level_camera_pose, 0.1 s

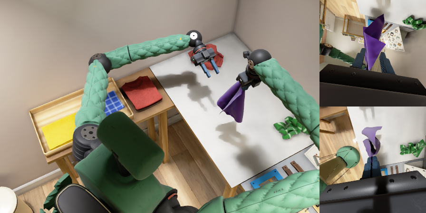R 330 1174 917, -8 99 15, 89 0 46, 2. L 221 1312 1120, 43 37 -82, 88 0 47, 40. Base. Camera 1620, -3 82 57, 100 4 0
R583794479492599515589500546002 L555828530543537418588500547040 B500500500

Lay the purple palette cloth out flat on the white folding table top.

R583794479492598515589500546004 L555828529543537418588500547040
